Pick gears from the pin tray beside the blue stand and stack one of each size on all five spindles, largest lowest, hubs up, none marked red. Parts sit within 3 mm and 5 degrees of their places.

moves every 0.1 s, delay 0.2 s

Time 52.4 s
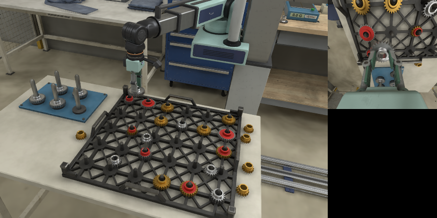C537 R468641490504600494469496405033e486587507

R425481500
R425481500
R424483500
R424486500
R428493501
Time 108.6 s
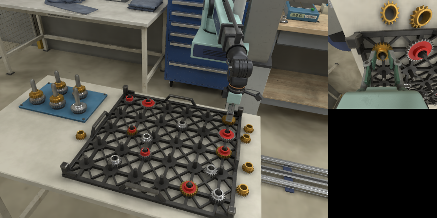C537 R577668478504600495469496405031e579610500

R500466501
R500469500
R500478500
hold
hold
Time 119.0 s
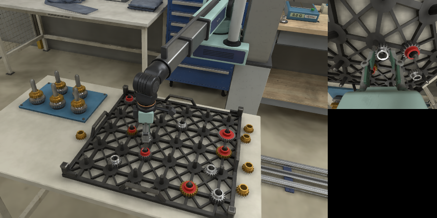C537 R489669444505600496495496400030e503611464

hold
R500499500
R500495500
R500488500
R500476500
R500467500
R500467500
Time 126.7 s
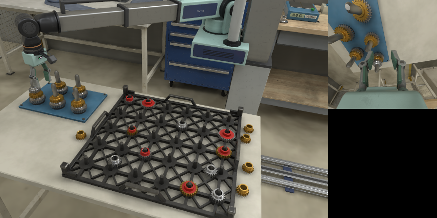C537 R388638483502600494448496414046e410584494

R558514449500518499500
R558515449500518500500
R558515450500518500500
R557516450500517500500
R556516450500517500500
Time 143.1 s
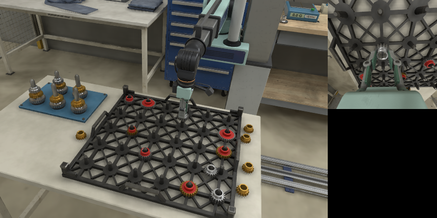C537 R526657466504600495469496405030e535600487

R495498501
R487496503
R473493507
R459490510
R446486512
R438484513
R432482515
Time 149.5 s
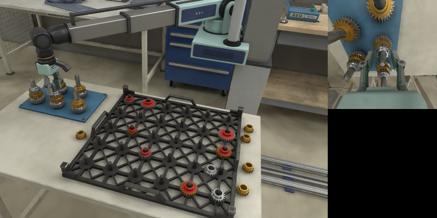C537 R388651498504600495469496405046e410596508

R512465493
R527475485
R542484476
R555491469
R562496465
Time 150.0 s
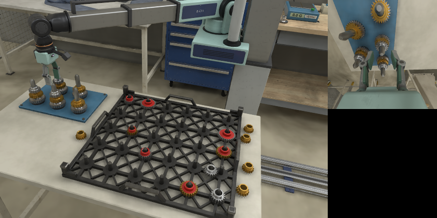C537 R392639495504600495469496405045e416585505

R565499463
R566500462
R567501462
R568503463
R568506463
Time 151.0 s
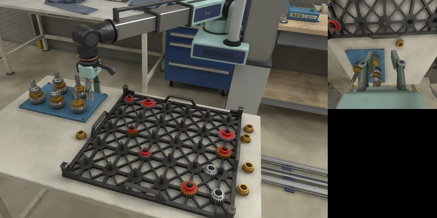C537 R446641465503600495469496405045e464587481

R567511461
R567511462
R567511462
R568511463
R568511462
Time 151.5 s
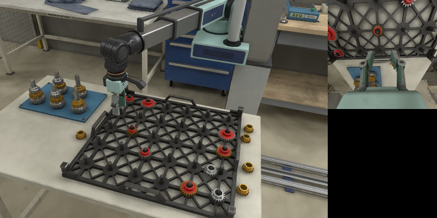C537 R472645450503600495469496405045e487591468

R568511462
R567511462
R566512462
R566512463
R567512462
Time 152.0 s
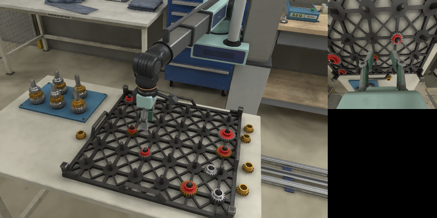C537 R496649436503600495469496405045e510595455

R567512462
R567511462
R567511462
R566511463
R563511465
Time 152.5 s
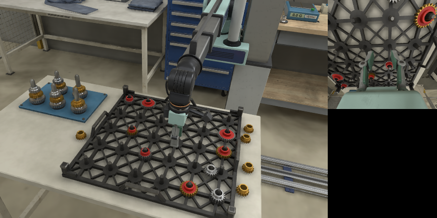C537 R522654421503600495469496405045e533599441

R556510469
R543508476
R530506483
hold
R508502495
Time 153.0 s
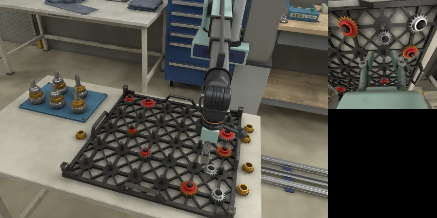C537 R545658408503600495469496405045e551602430

hold
hold
hold
R500501500500500500503
R500505500500500500503
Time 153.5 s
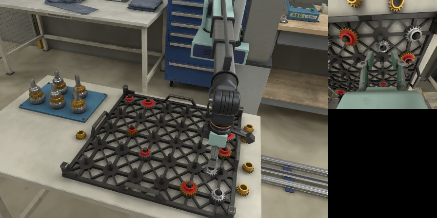C537 R547659407504600495469496405045e553602429

R500512499500500500503
R500520499500500500503
R499526499500500500495
R499525499
R499520500
R500512500500500500505
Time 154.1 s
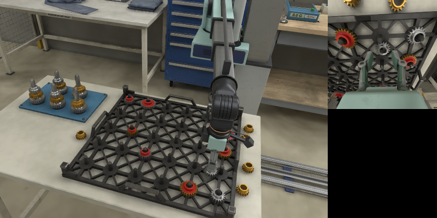C537 R547666407504600495469496405048e553609428

hold
hold
R500501500500500500472
R500500500
hold
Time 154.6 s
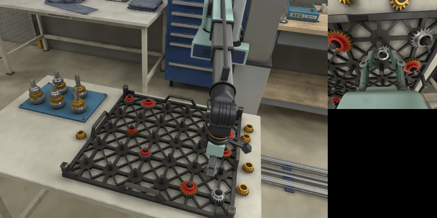C537 R547669407504600495469496405044e553611428

hold
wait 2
R500499500
R500494500
R500488500
R500476500
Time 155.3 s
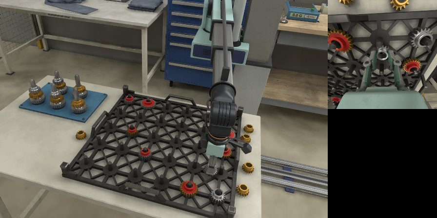C537 R547669407504600495469496405030e553611428

R500468499
R500468499
R500474500
R500484500
R500491500
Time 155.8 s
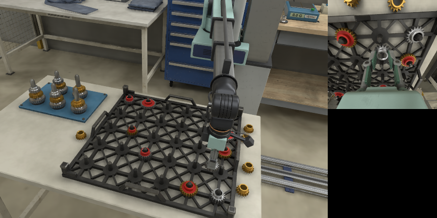C537 R547660407504600495469496405030e552602428

hold
hold
hold
hold
R495499504
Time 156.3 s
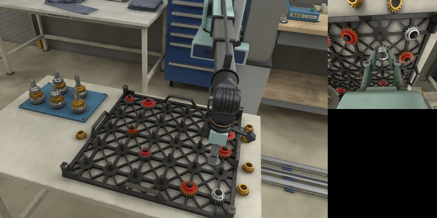C537 R547656407504600495469496405030e552600428

R490498509
R478496518
R468493527
R456491536
R448489542
R444489545
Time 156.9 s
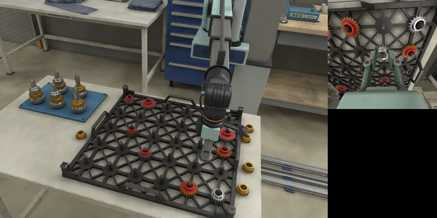C537 R536655415504600495469496405030e545599435

R443488546
R442489546
R442489546
R441489547
R441489547
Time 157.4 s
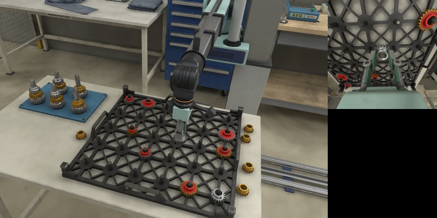C537 R516651432504600495469496405030e525595452

R441489547
R441489547
R441489547
R441488547
R441488547
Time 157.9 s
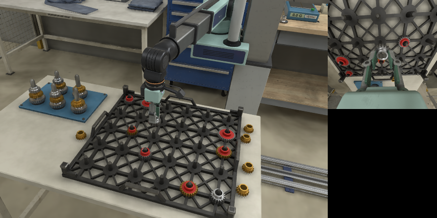C537 R490646452504600495469496405030e505592469

R441488547
R442489547
R442488547
R442488547
R441488547
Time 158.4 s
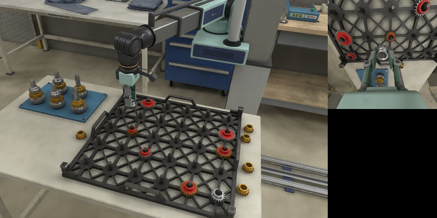C537 R467642470504600495469496405030e485588486

R441489548
R442489548
R442489548
R442490547
R441490547
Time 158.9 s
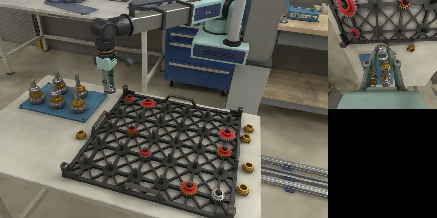C537 R446638487504600495469496405030e465584502

R440490547
R441490547
R441491547
R444495545
R449500541
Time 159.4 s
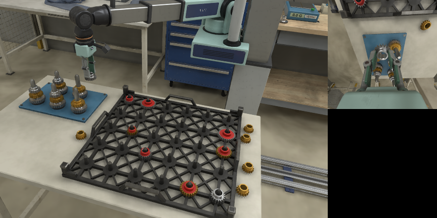C537 R423634505504600495469496405030e445581517

R460509532
R472516522
R485520512
R493520506
R498519502
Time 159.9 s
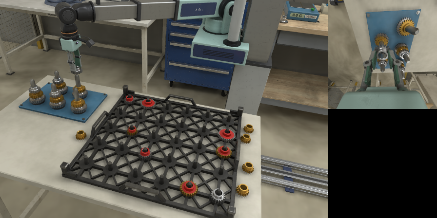C537 R408637518504600495469496405030e431584527

R500519501
R500519501
R500520500
R500525500
R500530500
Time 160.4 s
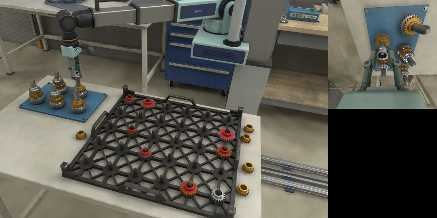C537 R407646518504600495469496405030e430590528

R500527500
R500521500
R500512500
hold
hold
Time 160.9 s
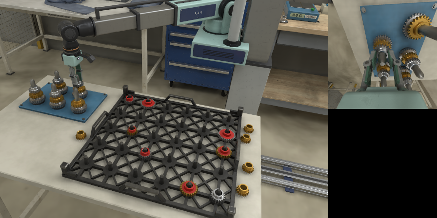C537 R407655518504600495469496405030e430599528

hold
R500501500500500500515
hold
hold
hold
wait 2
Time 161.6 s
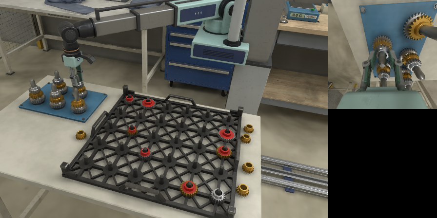C537 R407655518504600495469496405045e430599528

R500497500
R500491500
R500479500
R500466500
R503460498
R507461494
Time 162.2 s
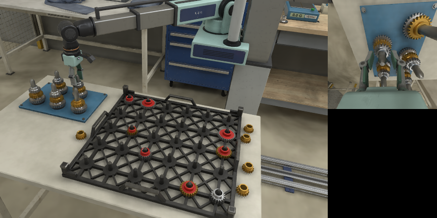C537 R407652518504600495469496405046e430595528

R516469485
R528479473
R540487462
R549493454
R553498450
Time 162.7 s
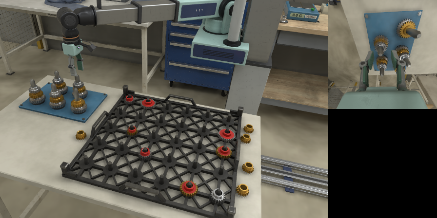C537 R413639513504600495469496405045e437584522

R555502448
R556505447
R556507446
R556508446
R556509446
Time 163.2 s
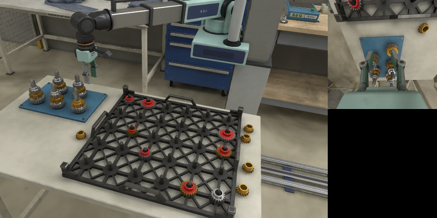C537 R436639491503600495469496405045e456585504

R556510446
R556510446
R556510447
R556509447
R557509447
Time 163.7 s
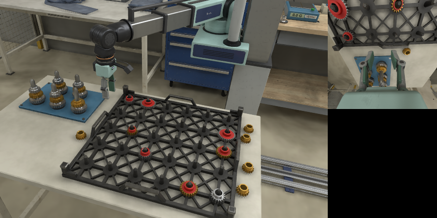C537 R456642472503600495469497405045e475588486

R557509446
R557510446
R557510446
R556510446
R556509446
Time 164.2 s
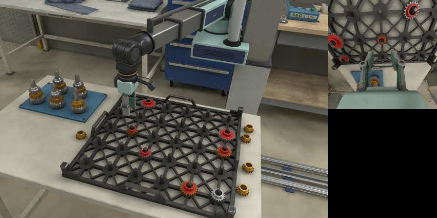C537 R478646451503600495469496405045e494591467

R555509447
R555509447
R555510447
R555510447
R555510447
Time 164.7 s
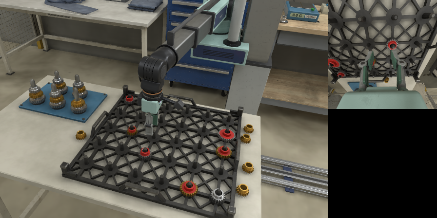C537 R502650427503600495469496405045e513595447

R555510447
R555510447
R556510447
R556510447
R556510447
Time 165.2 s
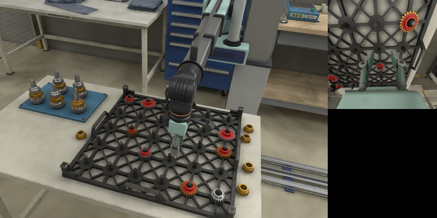C537 R523654406504600495469496405045e532598427

R554509448
R551509452
R543507460
R532506470
R521504481
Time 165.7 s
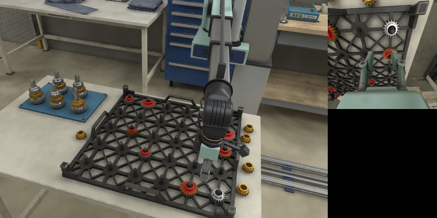C537 R544658387503600495469497405045e549601408

R511502490
hold
hold
hold
hold
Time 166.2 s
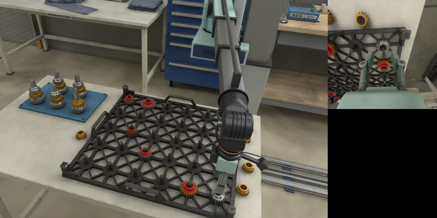C537 R549659382504600495469496405045e554602404

R499506499499500500503
R499512499
R499522499
R499527499500500500496
R500525499
R500519499
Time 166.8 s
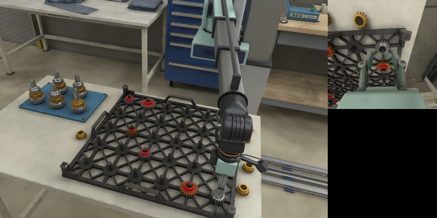C537 R549663382504600494469496405048e554607404

R500512500500500500506
hold
hold
R500500500500500500472
hold
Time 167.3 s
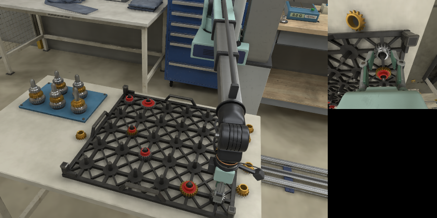C537 R549669382504600494469496405044e554612404

hold
hold
R500500500
hold
R500499500
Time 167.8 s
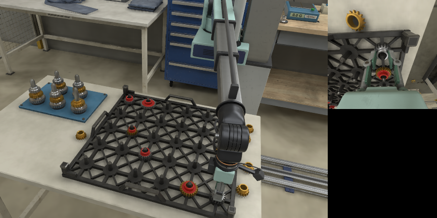C537 R549669382504600494469496405030e554612404

R500495500
R500488500
R500477501
R500468501
R500468501
R500473500
R500482500
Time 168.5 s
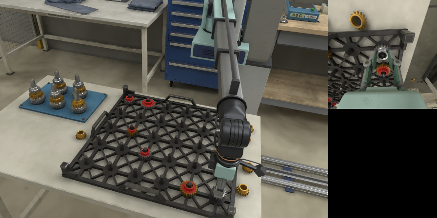C537 R549662382504600494469496405030e554604404

hold
hold
hold
hold
R495499503
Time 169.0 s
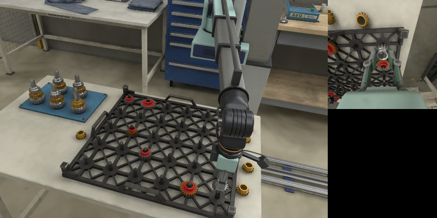C537 R549656382504600494469496405030e554600404

R489498509
R476495519
R465493529
R453491538
R446490543
R442488546
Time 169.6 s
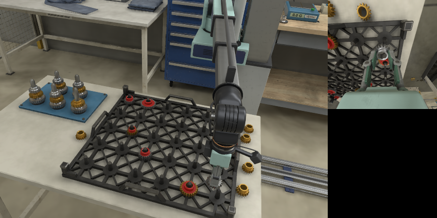C537 R542655388504600494469496405030e545599411

R440488547
R440488548
R440489549
R440488549
R440488549
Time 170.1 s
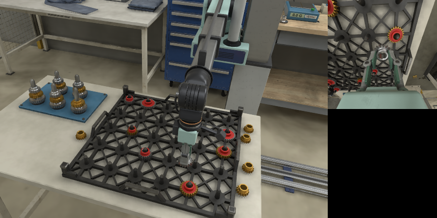C537 R519651406504600494469496405030e525595429

R440488548
R440488548
R440487549
R440487549
R440488549
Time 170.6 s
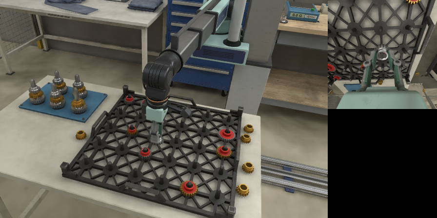C537 R493646427504600494469496405030e504591447

R440488549
R440488549
R440488549
R440488549
R440488548
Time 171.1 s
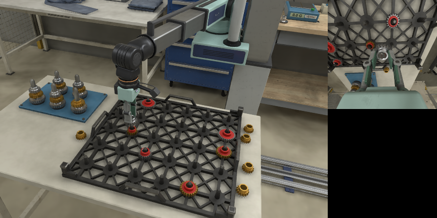C537 R469641446504600494469496405030e484587464

R440488548
R440488548
R440489548
R440489548
R439489549
